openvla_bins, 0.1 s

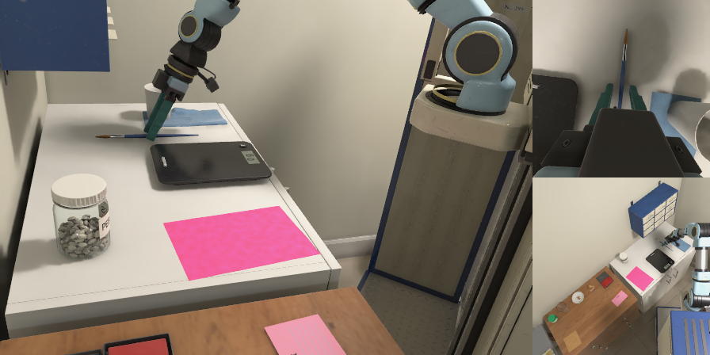R -257 -103 1041, -49 83 26, -35 -46 82, 30. Camera 428, 10 -88 -46

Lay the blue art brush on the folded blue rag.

128 128 128 128 128 128 74
